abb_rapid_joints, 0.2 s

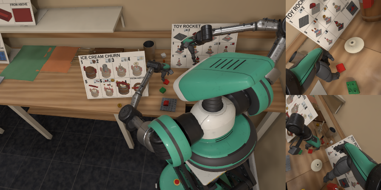R joints -5 125 34 129 93 -59 64, 457 -196 273, 0 0 -100, 100 0 0, 96, tips 15 -12 123, 21 106 124, 4 106 125, -13 107 122, -28 104 102. L joints 71 13 -66 80 62 -63 -5, 550 -102 60, 0 0 -100, -47 88 0, 29, tips 15 -16 124, 15 -77 125, 6 -43 74, -10 -40 66, -22 -38 59. Torso joints 206. Base. Camera -219 371 1076, 57 -21 -79, -49 -86 -12
T_ROB_R: MoveAbsJ [-5.0,125.5,33.7,129.5,92.6,-58.9,63.5], vmax, fine, tool0;
T_ROB_R: g_MoveTo 96.0;
T_ROB_R: Set_thumb [14.9,-12.0,123.1];
T_ROB_R: Set_index [21.1,105.6,124.2];
T_ROB_R: Set_middle [3.9,106.2,125.3];
T_ROB_R: Set_ring [-12.6,106.7,121.6];
T_ROB_R: Set_little [-28.2,104.3,102.2];
T_ROB_L: MoveAbsJ [71.2,12.7,-65.6,79.5,61.8,-63.4,-4.7], vmax, fine, tool0;
T_ROB_L: g_MoveTo 29.5;
T_ROB_L: Set_thumb [15.1,-15.8,124.2];
T_ROB_L: Set_index [14.7,-77.4,125.4];
T_ROB_L: Set_middle [5.8,-43.2,74.1];
T_ROB_L: Set_ring [-10.0,-40.3,66.1];
T_ROB_L: Set_little [-21.6,-38.5,59.1];
Set_torso [206.2];
Set_base [0.0,0.0,0.0];

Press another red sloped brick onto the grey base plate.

T_ROB_L: MoveAbsJ [70.2,12.8,-66.0,79.2,61.2,-62.3,-5.2], vmax, fine, tool0;
T_ROB_L: g_MoveTo 29.4;
T_ROB_L: Set_thumb [15.3,-15.9,124.2];
T_ROB_L: Set_index [14.6,-77.2,125.4];
T_ROB_L: Set_middle [5.8,-43.3,74.3];
T_ROB_L: Set_little [-21.3,-38.5,59.2];
Set_base [0.0,-0.1,0.0];
